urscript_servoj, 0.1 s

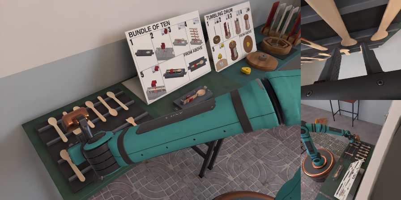R joints -57 1 121 -68 37 95, 536 494 32, 77 16 -62, -20 98 0, 37. Camera 42 538 618, 64 -39 -65, -49 -87 4
servoj([-0.9870, 0.0228, 2.1102, -1.1942, 0.6404, 1.6592])
rq_move(168)

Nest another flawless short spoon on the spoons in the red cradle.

servoj([-0.9849, 0.0318, 2.1153, -1.2083, 0.6329, 1.6772])
